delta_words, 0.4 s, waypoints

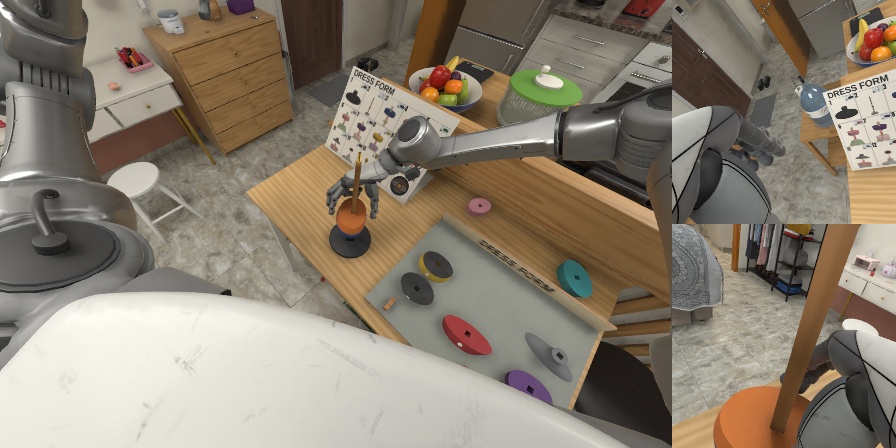R 44 502 339, -11 92 -37, -98 -5 18, 96, tips 9 -6 133, 25 105 135, 7 107 135, -11 44 71. L -184 131 531, 0 100 0, -31 0 -95, 104, tips 9 10 133, 25 -112 135, 7 -113 135, -11 -113 131. Base. Camera 655, 0 86 51, 100 0 0

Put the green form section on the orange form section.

R right 8 up 48 away 56 open 1t500500500i500502500m500500500r500500499 L tipaway 0 B500500500
